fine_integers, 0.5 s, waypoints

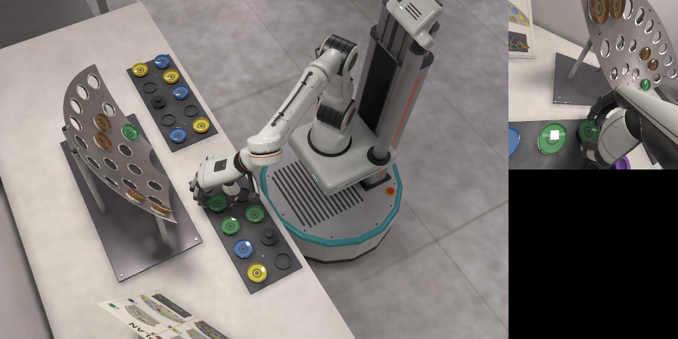R 619 188 896, 1 0 -100, 82 -58 1, 46, tips 22 32 176, 34 100 178, 9 99 177, -14 58 84, -30 57 76. Base. Camera 887 903 2254, -26 -47 -84, -88 48 0
61852,18760,89606,27850,14465,95,4582,2150,3229,17615,3441,9965,17759,904,9917,17706,-1363,5807,8403,-3020,5733,7603,0,0,0

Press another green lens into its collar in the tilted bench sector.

64657,13053,97173,26436,13990,2953,3109,2531,6930,16511,3168,8035,17272,857,8172,17114,-1440,6078,7914,-3082,5963,7262,11,-20,0
